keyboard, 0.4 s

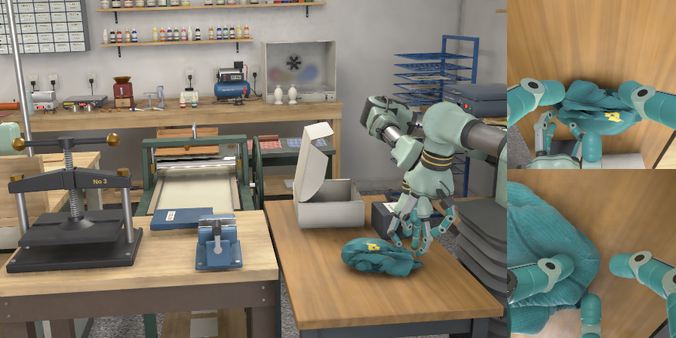R 389 591 1313, 0 100 -2, 100 0 -2, 34, tips 0 -25 147, 22 12 147, -22 12 147. L 340 444 1103, -10 97 24, -83 5 -55, 50, tips 0 33 147, 28 -16 147, -29 -16 147. Base. Camera 622, -1 27 96, 100 3 0

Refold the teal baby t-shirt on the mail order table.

R> d1 f3 s1
